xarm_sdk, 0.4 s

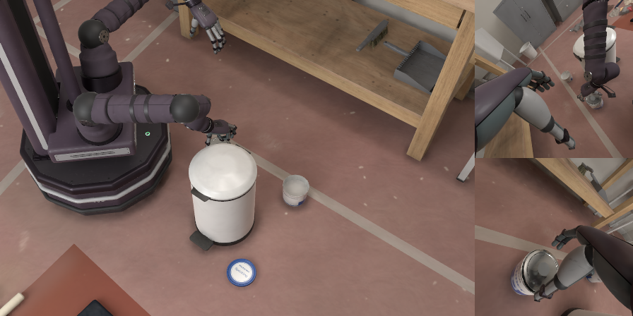R 508 -52 154, 3 -1 -100, 90 43 3, 104, tips 15 -17 140, 24 101 141, 6 101 141, -9 32 70, -22 31 63. L 480 102 572, 0 0 -100, -64 76 0, 114, tips 15 25 137, 21 -109 141, 4 -109 140, -13 -110 136, -28 -111 118. Camera 401 -1476 1931, 8 59 -80, 99 -13 0
right.set_servo_cartesian([508.2, -52.0, 154.1, 178.3, 1.1, 115.2])
right.set_gripper_position(771)
right.move_thumb(14.9, -17.3, 139.8)
right.move_index(23.8, 101.0, 140.9)
right.move_middle(6.1, 101.4, 140.5)
right.move_ring(-8.8, 32.3, 70.0)
right.move_little(-22.4, 31.4, 62.5)
left.set_servo_cartesian([479.8, 102.0, 572.5, 180.0, 0.1, -139.9])
left.set_gripper_position(850)
left.move_thumb(15.0, 24.6, 137.3)
left.move_index(21.3, -109.4, 140.5)
left.move_middle(3.8, -109.4, 140.5)
left.move_ring(-12.5, -110.1, 135.9)
left.move_little(-28.1, -111.1, 118.1)

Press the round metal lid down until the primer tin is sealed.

right.set_servo_cartesian([507.7, -54.2, 154.5, 178.9, 0.4, 115.2])
right.set_gripper_position(578)
right.move_thumb(15.0, -3.4, 140.1)
right.move_index(23.7, 86.8, 140.9)
right.move_middle(6.0, 86.4, 140.6)
right.move_ring(-8.8, 32.2, 70.1)
right.move_little(-21.7, 31.6, 62.4)
left.set_servo_cartesian([479.9, 101.6, 572.5, 179.9, 0.1, -140.0])
left.move_thumb(15.1, 24.4, 137.4)
left.move_index(21.0, -109.2, 140.6)
left.move_middle(4.1, -110.2, 140.2)
